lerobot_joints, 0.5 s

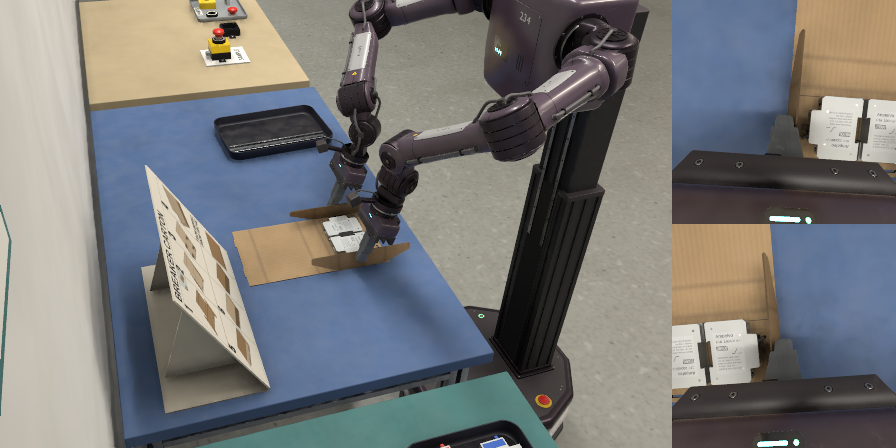R joints 66 33 -97 94 -59 -39 -35, 496 -107 37, 34 -2 -94, -3 -100 1, 0. L joints 84 27 -120 95 -48 -27 -28, 503 108 38, 34 -1 -94, -3 -100 0, 0. Torso joints 855. Base. Camera 999 1229 1029, -29 -75 -59, -94 33 4
{"right_j1.pos": 65.9, "right_j2.pos": 32.7, "right_j3.pos": -96.7, "right_j4.pos": 94.3, "right_j5.pos": -59.1, "right_j6.pos": -38.9, "right_j7.pos": -35.3, "right_grip.pos": 0, "left_j1.pos": 83.5, "left_j2.pos": 27.2, "left_j3.pos": -120.1, "left_j4.pos": 95.2, "left_j5.pos": -48.4, "left_j6.pos": -26.8, "left_j7.pos": -27.7, "left_grip.pos": 0, "t1.pos": 854.8, "forward.pos": 0.0, "left.pos": 0.0, "turn_left.pos": 0.0}

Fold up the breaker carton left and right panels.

{"right_j1.pos": 65.1, "right_j2.pos": 29.8, "right_j3.pos": -96.7, "right_j4.pos": 92.1, "right_j5.pos": -58.7, "right_j6.pos": -39.6, "right_j7.pos": -34.8, "right_grip.pos": 0, "left_j1.pos": 82.1, "left_j2.pos": 24.5, "left_j3.pos": -119.5, "left_j4.pos": 93.2, "left_j5.pos": -48.6, "left_j6.pos": -27.1, "left_j7.pos": -26.7, "left_grip.pos": 0, "t1.pos": 854.8, "forward.pos": 0.1, "left.pos": -0.1, "turn_left.pos": 0.0}
